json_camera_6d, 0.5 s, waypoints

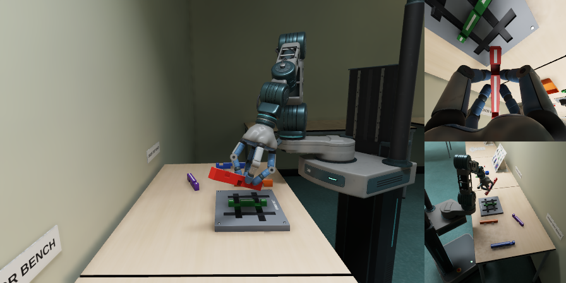R 105 105 744, -32 95 -6, 0 -6 -100, 28, tips 0 -23 157, 24 0 157, 0 24 157, -23 0 157. Base. Camera 409, -3 -98 -20
{"arm": {"position": [0.105, 0.105, 0.744], "rotation": [0.948, 0.318, -0.023, -0.003, -0.063, -0.998], "gripper": 0.028, "thumb": [0.000, -0.023, 0.157], "index": [0.024, 0.000, 0.157], "middle": [0.000, 0.024, 0.157], "ring": [-0.023, 0.000, 0.157]}, "base": [0.000, 0.000, 0.000]}

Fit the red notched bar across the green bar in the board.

{"arm": {"position": [0.146, 0.112, 0.858], "rotation": [0.851, 0.038, 0.523, 0.511, 0.168, -0.843], "gripper": 0.013, "thumb": [0.000, -0.008, 0.150], "index": [0.001, 0.000, 0.146], "middle": [0.000, 0.002, 0.146], "ring": [-0.003, 0.000, 0.146]}, "base": [0.000, 0.000, 0.001]}
